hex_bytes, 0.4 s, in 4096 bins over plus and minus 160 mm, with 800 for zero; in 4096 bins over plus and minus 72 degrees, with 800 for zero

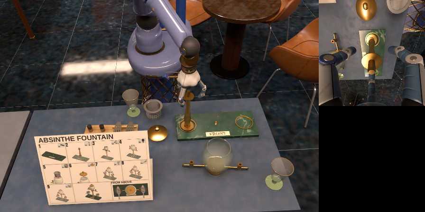R 77 838 818, 0 100 0, 50 0 87, 85, tips 0 -50 146, 45 26 147, -43 25 146. Base. Camera 1065, -4 74 68, 100 5 0

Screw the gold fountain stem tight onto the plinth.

8037FB82580080365E7EF8008488017DC7ED8008137EC800800800800
